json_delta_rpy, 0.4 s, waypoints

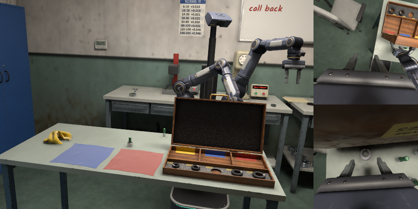R 476 177 80, 52 0 -86, 0 -100 0, 68. L 404 468 428, 26 1 -97, 9 -100 1, 50. Base. Camera 2014 -6 636, -95 -19 -24, -20 98 3

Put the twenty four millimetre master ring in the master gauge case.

{"right": {"position": {"x": 37.0, "y": 0.7, "z": -56.1}, "rotation": {"roll": 0.3, "pitch": 0.1, "yaw": 0.4}}, "left": {"position": {"x": 0.3, "y": 0.1, "z": -0.1}}, "base": {"forward": -0.1, "left": 0.0, "turn_left": 0.0}}
